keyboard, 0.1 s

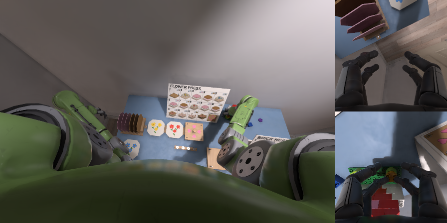R 492 841 336, 1 100 3, -86 0 52, 42, tips 18 -29 147, 18 29 146, -18 14 143, -18 -14 143. L -443 675 247, 0 100 -1, -54 0 -84, 58, tips 19 37 146, 18 -37 147, -18 -37 147, -18 37 146. Base. Camera 1666, 0 91 42, 100 0 0

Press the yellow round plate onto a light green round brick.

R> f2 s1 L> x1
